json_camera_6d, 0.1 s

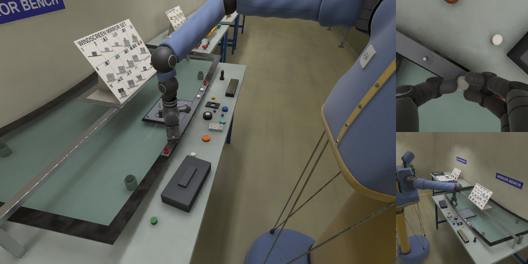R -113 28 978, -1 78 63, 19 62 -76, 9, tips 0 -18 159, 15 14 160, -15 14 160. Base. Camera 701, 0 -78 -63
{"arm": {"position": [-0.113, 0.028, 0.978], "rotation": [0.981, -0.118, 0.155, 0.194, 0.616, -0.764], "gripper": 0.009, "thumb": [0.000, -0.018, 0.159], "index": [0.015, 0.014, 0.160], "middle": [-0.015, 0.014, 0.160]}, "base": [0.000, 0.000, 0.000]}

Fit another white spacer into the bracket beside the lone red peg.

{"arm": {"position": [-0.114, 0.032, 0.981], "rotation": [0.981, -0.118, 0.155, 0.194, 0.616, -0.763], "gripper": 0.000, "thumb": [0.000, -0.014, 0.157], "index": [0.015, 0.010, 0.158], "middle": [-0.015, 0.009, 0.158]}, "base": [0.000, 0.000, 0.000]}
